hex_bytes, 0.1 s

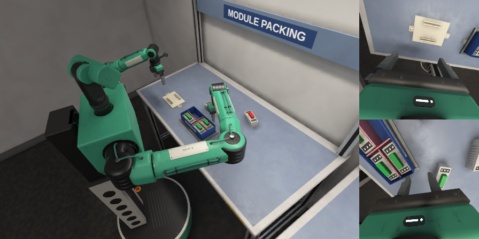R 97 866 815, -1 100 0, 97 1 24, 46. L -256 791 1171, 0 100 0, 53 0 -85, 110. Base. Camera 1844, -11 71 69, 99 15 0

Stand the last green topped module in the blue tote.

77F8E38267F67FB8D694280080080080080080000E800800800
